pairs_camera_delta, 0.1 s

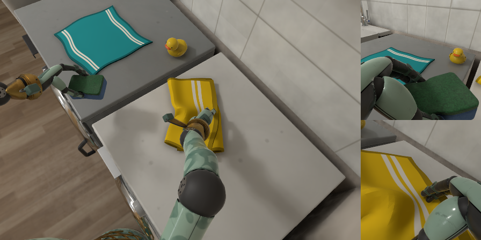R 51 2 769, -23 13 96, 75 -60 26, 81, tips 14 -7 102, 18 89 104, 4 89 105. L -277 -101 677, 71 28 65, 0 92 -40, 49, tips 13 -6 104, 18 -68 106, 4 -69 105. Camera 710, 6 -44 -90

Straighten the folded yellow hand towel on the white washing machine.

R: position x=+1 y=-5 z=+5 rotation rx=+1.6 ry=+1.4 rz=+7.2 thumb thumb_x=+1 thumb_y=+1 thumb_z=+0 index index_x=+0 index_y=+0 index_z=+0 middle middle_x=-1 middle_y=+0 middle_z=+0 | L: position x=+0 y=+0 z=+0 rotation rx=+0.0 ry=-0.1 rz=+0.0 grip=-15 thumb thumb_x=+1 thumb_y=-4 thumb_z=+0 index index_x=+0 index_y=+2 index_z=+0 middle middle_x=+0 middle_y=+3 middle_z=-1
